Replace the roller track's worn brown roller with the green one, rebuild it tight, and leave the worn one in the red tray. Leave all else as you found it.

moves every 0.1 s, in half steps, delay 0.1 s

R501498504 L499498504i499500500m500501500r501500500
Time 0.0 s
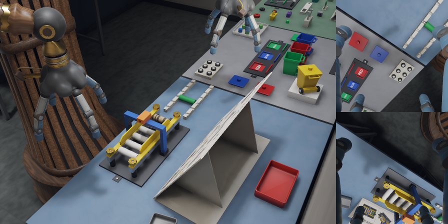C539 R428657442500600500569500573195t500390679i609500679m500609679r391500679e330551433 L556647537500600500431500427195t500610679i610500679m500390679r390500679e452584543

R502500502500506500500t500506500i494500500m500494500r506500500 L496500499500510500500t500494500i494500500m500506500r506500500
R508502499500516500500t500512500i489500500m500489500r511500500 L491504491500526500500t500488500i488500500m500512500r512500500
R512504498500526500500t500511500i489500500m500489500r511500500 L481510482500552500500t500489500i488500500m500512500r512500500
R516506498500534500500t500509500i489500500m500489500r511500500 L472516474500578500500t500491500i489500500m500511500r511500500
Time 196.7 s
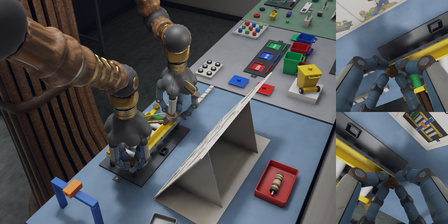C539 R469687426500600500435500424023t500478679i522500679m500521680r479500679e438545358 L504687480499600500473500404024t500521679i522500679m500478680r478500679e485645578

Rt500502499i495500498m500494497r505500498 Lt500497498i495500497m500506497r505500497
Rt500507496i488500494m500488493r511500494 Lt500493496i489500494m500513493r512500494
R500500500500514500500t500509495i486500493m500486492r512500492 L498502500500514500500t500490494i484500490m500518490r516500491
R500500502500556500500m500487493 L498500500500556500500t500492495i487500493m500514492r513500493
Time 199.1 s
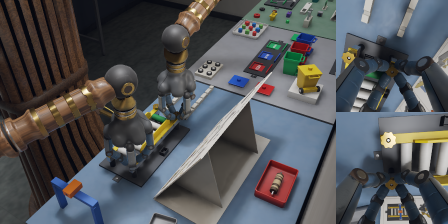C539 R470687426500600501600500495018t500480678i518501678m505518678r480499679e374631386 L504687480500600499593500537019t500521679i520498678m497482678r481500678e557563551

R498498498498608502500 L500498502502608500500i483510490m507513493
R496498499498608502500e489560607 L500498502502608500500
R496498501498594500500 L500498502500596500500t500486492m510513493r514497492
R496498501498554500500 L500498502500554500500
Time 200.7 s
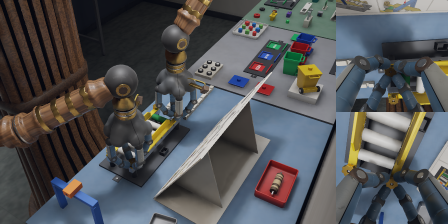C539 R470687426500600500553500415019t500480678i519498678m499518679r481501678e371645409 L504687480500600500515500401018t500518677i521504679m496481678r483497677e552533518

Rt500507497i490504495m496489495r511496494 Lt500493496i487501493m505511494r507499496
Rt500502499i498501499m499497499r503499499e503494492 Lt500498499i497500499m502503499r502499499e506508513
Rt500499500i501500500m500501500r499500500e504490485 Lt500501500i501500500m501499500r500499500
Rt500498500i501500500r499500500 Lt500501500i502501500m502498500r499499499e503510510
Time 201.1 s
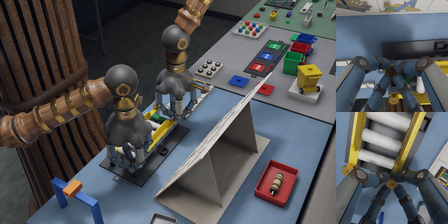C539 R470687426500600500553500415020t500479678i520498679m501519679r481502679e371643407 L504687480499600500514500401019t500519678i522503679m494480678r482498677e553534519

Rt500498499i501501499m499501499r498500499 Lt500502500i502501500m502498500r498499500
Rt500497499i502501499m499502499r498500499 Lt500502500i502501500m502498500r498499500
Rt500495500i506501500m499508499r493499500 Lt500507500i505499500m503493500r494500500
Rt500496501i507502500m499509499 Li504498500m504493500r492502501
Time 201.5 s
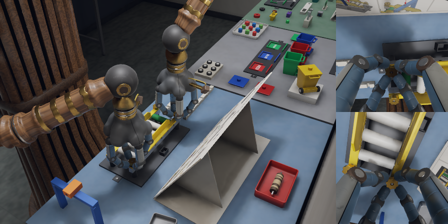C539 R469687426500600500553500415028t500475677i523498678m500523678r478501678e371643407 L504687480500600500514500401027t500523678i525504679m496477679r479497678e554535520

Rt500497501i505501501m500506500 Lt500505501i503497500m503495500
Rt500498501i502501501m500502501r497499501 Lm502498500r496502501
hold
Li501499500
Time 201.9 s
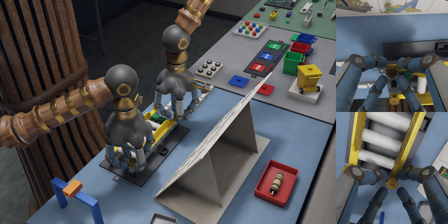C539 R470687426500600500553500415037t500472679i528499679m500529679r472500679e371643407 L504687480500600500514500401036t500528679i528501679m499472678r472500679e554535521

R498494502 L498494502
R498476502i501501500e511492478 L498476502m501500500e507494523
R496456499t500496500i504501500m500504500r496500500e517478449 L498462502500494500500t500504500i504500500m501496500r496500500e515504552
R488434490500496500500t500490500i510500500m500509500r490500500e519460421 L499466506500472500500t500510500i509500500m501491500r490500500e525538589
R474424475500490500500t500486500i514500500m500514500r485500500e505444404 L504476514500446500500t500515500i514500500m500485500r485500500e524566614
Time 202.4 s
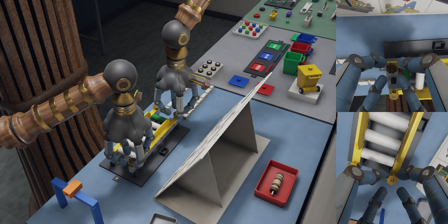C539 R469680425500600500553500415041t500470679i530500679m500530679r470500679e373638397 L504681480500600500519500402040t500530679i530500679m500470678r470500679e557537532

R449434451500482500500t500483500i517500500m500517500r483500500e464436414 L510478527500420500500t500513500i513500500m500487500r487500500e518560615
R423454428502474500500t500483500i518500500m500519500r482500500 L513474537500402500500
R409474414502468502500t500483500i519500500m500519500r481500500 L512474539500396498500
R404490411500466502500t500483500i519500500m500519500r481500500 L512474541500394498500
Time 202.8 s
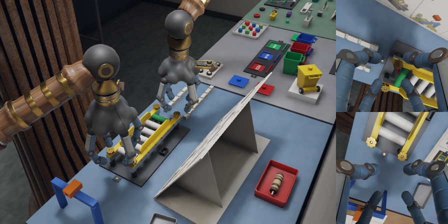C539 R454667411501600500568499427087t500446679i552500679m500553679r448500679e357623381 L507675487500600500580500440069t500545679i544500679m500456678r456500679e559548557

R408496410500466502500t500482500i519500500m500519500r481500500 L514476540500392500500
R418496419502470502500t500482500i519500500m500519500r482500500e399420474 L516476542500392500500
R439496442502478502500t500482500i519500500m500519500r482500500e429422470 L516476542500394500500
R461498465500488502500t500483500i518500500m500518500r482500500e461432467 L518476542502394500500e476534588
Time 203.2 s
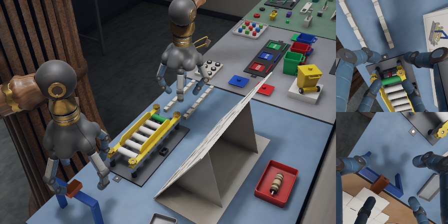C539 R437666393500600501583500444133t500423679i576500679m500576679r425500679e335605374 L511669495500600499598500519070t500545679i544500679m500456678r456500679e556557580

R484498484t500483500i518500500m500518500r481500500e487462480 L518476542502394500500e473534583
R495498497500500500500 L516476542500394500500e466536586
Ri507500499 L516474542500394500500
L516476540502396500500
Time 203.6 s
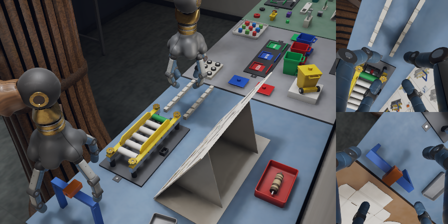C539 R435666391500600500584500446165t500407679i592500679m500592679r407500679e332600372 L514665503500600499561501579070t500545679i544500679m500456678r456500679e548565599

L514476538502398500500
L513478537500406500500
L510484527500430500500
L505490518502458500500
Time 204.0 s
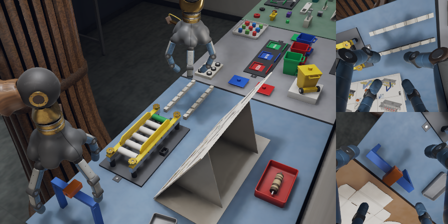C539 R435666391500600500584500446167t500407679i593500679m500593679r406500679e332601372 L518659511500600499492501600070t500545679i544500679m500456678r456500679e538573613

L501494508502480500500
hold
hold
L498500502
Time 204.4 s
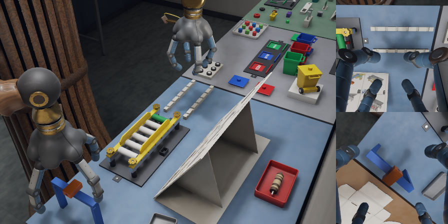C539 R435666391500600500584500446167t500407679i594500679m500593679r406500679e332601372 L518659513500600500478500598070t500545679i544500679m500456678r456500679e537575614

R498498502
hold
L498500502
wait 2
R498512502e506482483 L491494507
R498528502500498500500e509470475 L484492512
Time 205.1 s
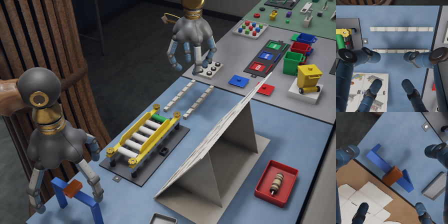C539 R435667391500600500584500446167t500407679i594500679m500593679r406500679e333599371 L518658513500600500478500598070t500545679i544500679m500456678r456500679e537574615

R498542502e506486487 L487494510
R498550502t500504500i497500501m500499500r501500500
R498544502t500510500i491500501m500493500r507500500
R498528502t500512500i488500500m500489500r511500500
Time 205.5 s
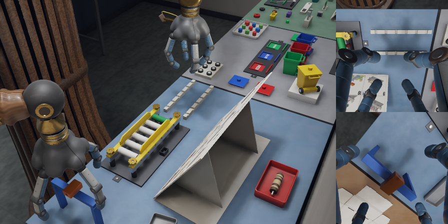C539 R435678391500600500584501446161t500411679i591500679m500591679r408500679e333599370 L516658515500600500478500598070t500545679i544500679m500456678r456500679e536574616

R498512502i489500500m500489500r511500500
Rt500499500i499500500m500498500r503500500
R498500500i497500500m500495500r503500500
Rt500504501i490500501m500487501r510500501
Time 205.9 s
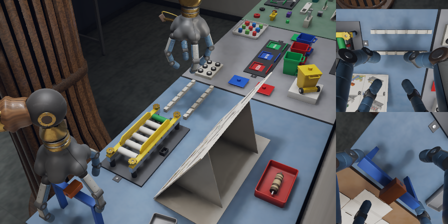C539 R435679392500600500584500446150t500415679i582500679m500585679r417500679e333599371 L516658515500600500478500598070t500545679i544500679m500456678r456500679e536574616

Rt500509501i483500500m500481500r516500500
R498498502t500510501m500484500
R498488502t500518499i484500498m500477498r516500498
R501476506t500521499i487500498m500476498r513500498
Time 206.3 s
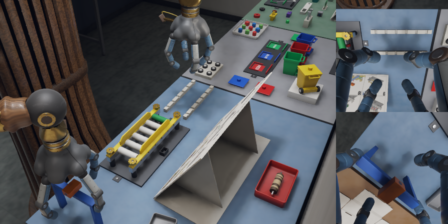C539 R435679392500600501584500446147t500415680i567500679m500581679r432500679e333599371 L516658514500600500478500598070t500545679i544500679m500456678r456500679e536574616

R514474524t500517499i494500499m500479499r506500499
R531478550t500513499i504500500m500482499r496500500
R549484578498500500500t500510500i509500501m501484500r491500501
R562490598t500508500i510500501m501487500r490500501
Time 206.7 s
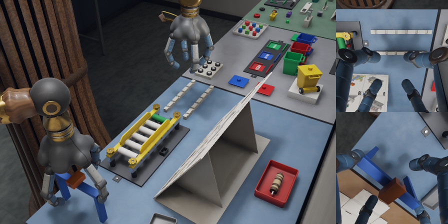C539 R440674399500600500584500446146t500417679i561500678m500583679r438500678e343604369 L516658514500600500478500598070t500545679i544500679m500456678r456500679e536574616

R566492608t500507500i508500500m500488500r492500500
R566492608t500506500i506500500m499489500r494500500
R566494608i504500500m499490500r496500500
R566494608i503500500r497500500
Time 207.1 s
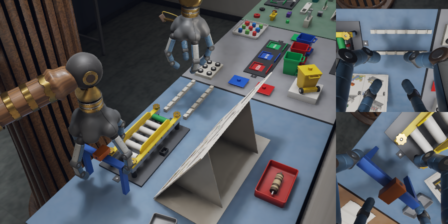C539 R455672422500600500584500446147t500416678i570500679m500583679r428500679e369618373 L516658515500600500478500598070t500545679i544500679m500456678r456500679e536574616

R564494606t500506500i503500500m501491500r497500500
R561494604
R560494598
R555496591t500508501i498500500m500488500r502500500e595530555
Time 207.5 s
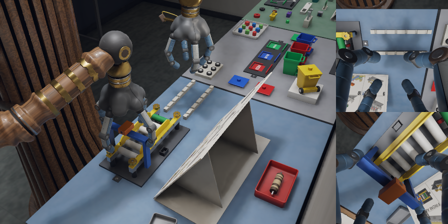C539 R469671446499600500584501446147t500416678i573500679m500583679r426500679e394630386 L516658515500600500478500598070t500545679i544500679m500456678r456500679e536574616

R540502567t500510501i494500500m499484500r506500500e575504528
R524506541t500511501i493500500r507500500e552484497
R510504517t500510500i496500500m499486500r503500500e526484486
Rt500508500i501500500m500487500r499500500
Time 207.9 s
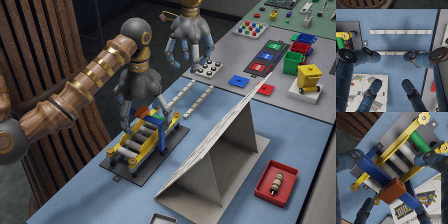C539 R478672459499600499584500446147t500417679i567500679m499583679r431500679e407629389 L516658515500600500478500598070t500545679i544500679m500456678r456500679e536574616

Rt500507500i504500500m500489500r497500500
Rt500506500m500490500r496500500
Ri504500500r496500500
Rt500506500m500491500
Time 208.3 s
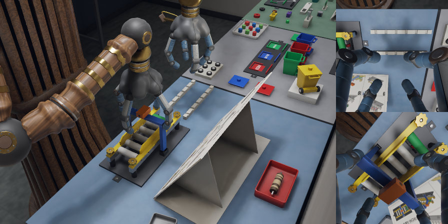C539 R478672459500600500584500446147t500416679i571500679m499583679r428500679e407629389 L516658515500600500478500598070t500545679i544500679m500456678r456500679e536574616

R498498498r498500500 L498498498
R497498496i502500500 L497498496
Ri499500500m501489500r501500500
Rt500508500i498500500m501488500r502500500
